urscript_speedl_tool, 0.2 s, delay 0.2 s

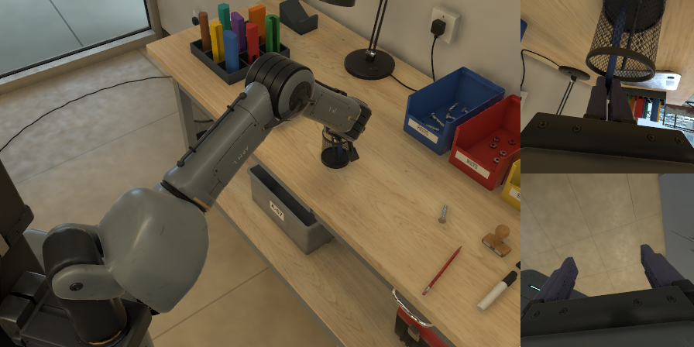R -17 674 165, 3 100 6, 46 4 -89, 94. L 178 926 1095, 6 65 76, -100 9 0, 10. Base. Camera 1046, -3 71 70, 100 4 0

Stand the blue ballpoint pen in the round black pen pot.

speedl(in_tool([0.000, 0.000, 0.000, 0.00, 0.00, 0.00]), a=5) # right
rq_move(0) # right
speedl(in_tool([0.000, 0.000, 0.000, 0.00, 0.00, 0.00]), a=5) # left
rq_move(196) # left
set_base([0.000, 0.000, 0.00])
